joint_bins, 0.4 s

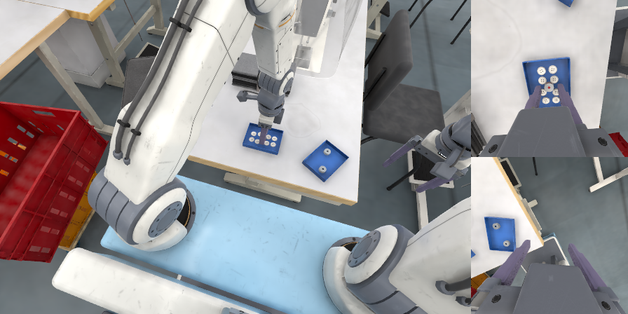R joints 26 19 133 0 27 6, 557 -318 133, 0 0 -100, -52 -85 0, 80. L joints -21 44 117 -1 19 -69, 639 50 26, 0 0 -100, -100 1 0, 34. Torso joints 680. Camera 222 19 642, 45 14 -88, 29 -96 0

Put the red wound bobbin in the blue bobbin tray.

128 128 128 128 128 128 255 128 129 128 128 127 128 107 128
